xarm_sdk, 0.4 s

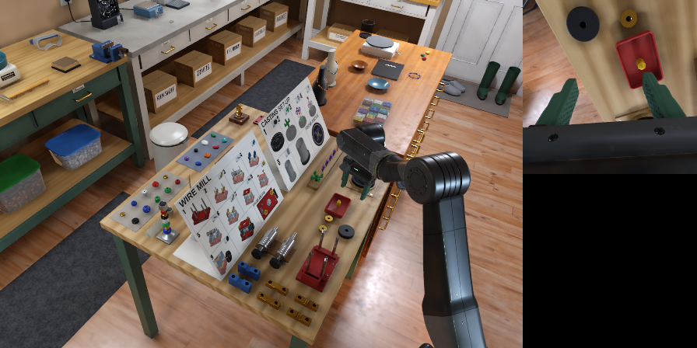R 617 -284 153, 0 0 -100, 100 8 0, 70. Base. Camera 98 585 1064, 56 -49 -67, -62 -78 5
arm.set_servo_cartesian([616.7, -283.9, 153.4, 179.8, -0.1, 94.9])
arm.set_gripper_position(543)
base.move(0.0, 0.0, 0.0)

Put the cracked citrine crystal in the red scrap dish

arm.set_servo_cartesian([612.5, -282.3, 159.6, 180.1, -0.3, 94.9])
base.move(0.0, 0.1, 0.0)
